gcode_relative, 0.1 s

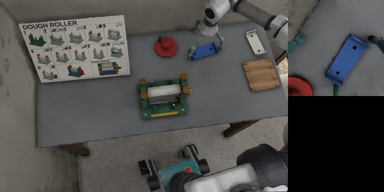R 629 -246 19, 0 0 -100, -100 -2 0, 168, tips 0 -91 199, 78 45 200, -79 45 200. Base. Camera 93 207 1179, 30 -9 -95, -29 -96 0

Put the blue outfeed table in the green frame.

G91 G1 X0.0 Y0.0 Z0.0 A0.0 B0.0 C0.0 S160.1
